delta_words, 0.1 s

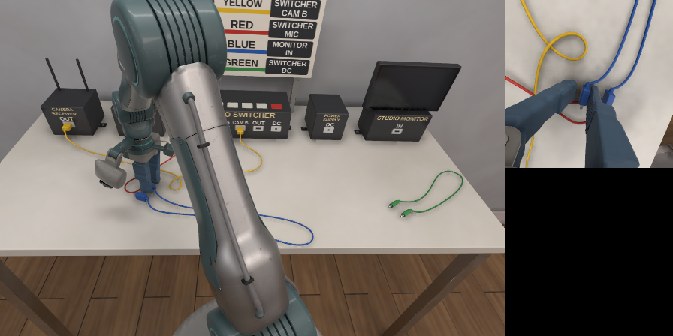R -255 625 577, -3 100 -8, -27 -9 -96, 22. Base. Camera 637, 4 68 73, 100 -5 0

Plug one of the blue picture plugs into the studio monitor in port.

R down 1
